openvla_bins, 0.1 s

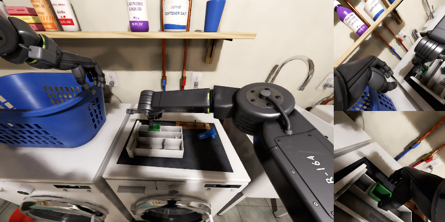R -69 56 559, 0 80 60, 6 -59 80, 57, tips 13 5 104, 18 74 105, 3 74 106, -11 74 103, -23 73 92. L -212 -72 338, 7 68 73, -32 71 -63, 18, tips 13 -24 105, 18 -55 105, 4 -55 105, -10 -55 102, -23 -57 91. Base. Camera 480, 0 -80 -59

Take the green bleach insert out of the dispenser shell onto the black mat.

128 132 131 128 128 128 179 128 128 128 128 128 128 128 128 128 128 128 128 128 128 128 128 128 128 128 128 128 58 128 128 128 128 128 128 128 128 128 128 128 128 128 128 128 128 128 128
